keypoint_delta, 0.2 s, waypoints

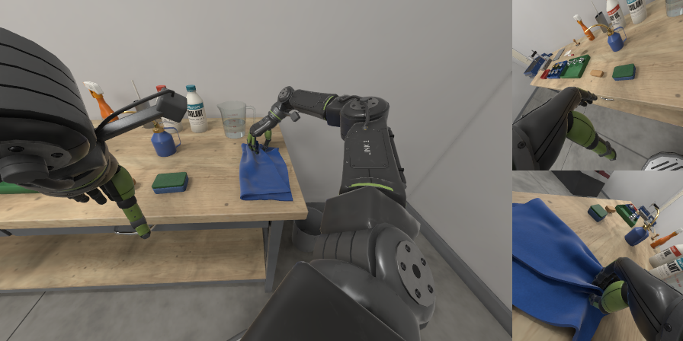R 14 376 599, -4 100 0, -96 -4 -27, 11, tips 15 32 124, 21 58 125, 4 60 125, -12 63 121, -28 60 109. L -210 229 181, 0 100 0, 73 0 -68, 96, tips 15 12 123, 21 -106 124, 4 -106 125, -13 -107 122, -28 -104 102. Head -47 39. Camera 394, 0 63 78, 100 0 0

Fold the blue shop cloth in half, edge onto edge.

R496502499489500496511501503t500507501i500493500m500494501r500493500l500492500 L500500500501500499501500499
